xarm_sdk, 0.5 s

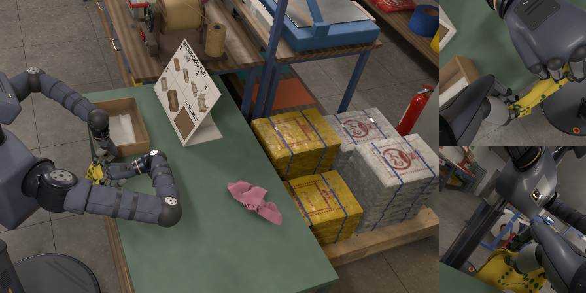R 293 -183 924, -47 36 -81, -64 50 59, 1, tips 15 32 125, 25 47 125, 7 49 127, -10 43 56, -22 42 51. L 373 -78 923, -44 33 -83, -66 51 55, 0, tips 13 -35 125, 26 -48 125, 5 -50 125, -10 -43 56, -22 -42 51. Base. Camera -447 -963 2270, 63 30 -72, 52 -85 11
right.set_servo_cartesian([293.0, -183.0, 923.5, 143.9, -0.1, -128.0])
right.set_gripper_position(10)
right.move_thumb(15.1, 31.9, 124.6)
right.move_index(24.5, 47.3, 124.8)
right.move_middle(6.9, 48.9, 126.5)
right.move_ring(-9.8, 42.5, 56.3)
right.move_little(-22.0, 41.9, 51.0)
left.set_servo_cartesian([372.6, -78.4, 923.3, 146.6, -0.1, -127.6])
left.set_gripper_position(0)
left.move_thumb(12.9, -34.6, 124.7)
left.move_index(26.3, -48.5, 125.2)
left.move_middle(4.5, -50.5, 125.1)
left.move_ring(-9.8, -42.8, 55.9)
left.move_little(-22.0, -42.0, 51.3)
base.move(0.0, 0.0, 0.0)

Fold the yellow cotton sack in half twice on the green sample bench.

right.set_servo_cartesian([359.3, -233.8, 887.3, 142.8, 0.0, -127.6])
right.set_gripper_position(0)
right.move_thumb(17.1, 58.0, 114.6)
right.move_index(19.6, 37.0, 120.3)
right.move_middle(4.8, 36.0, 118.8)
right.move_ring(-9.9, 42.4, 56.4)
right.move_little(-21.4, 41.1, 51.5)
left.set_servo_cartesian([438.9, -129.7, 887.9, 145.4, -0.1, -127.6])
left.move_thumb(17.8, -60.6, 114.7)
left.move_index(20.5, -37.4, 120.4)
left.move_middle(5.0, -39.6, 119.1)
left.move_ring(-9.9, -42.4, 56.0)
left.move_little(-21.4, -41.3, 51.5)
